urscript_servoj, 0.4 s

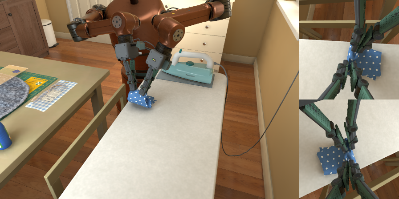R joints 115 15 -59 74 71 -87 -4, 763 236 798, 31 26 -91, 95 -13 29, 2. L joints 129 83 -99 97 119 -64 -65, 781 293 797, 23 -34 -91, -95 13 -29, 8. Torso joints 78. Camera 1494 566 1302, -77 -27 -59, -33 94 0
servoj([2.0063, 0.2623, -1.0214, 1.2935, 1.2361, -1.5232, -0.0625]) # right
rq_move(251) # right
servoj([2.2559, 1.4536, -1.7240, 1.6986, 2.0800, -1.1202, -1.1304]) # left
rq_move(241) # left
set_torso([0.078])

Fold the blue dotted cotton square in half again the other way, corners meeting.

servoj([1.9594, 0.2472, -1.1107, 1.1942, 1.0774, -1.3694, -0.1506]) # right
rq_move(255) # right
servoj([2.1451, 1.3715, -1.7255, 1.6171, 1.9881, -0.8920, -1.1738]) # left
rq_move(247) # left
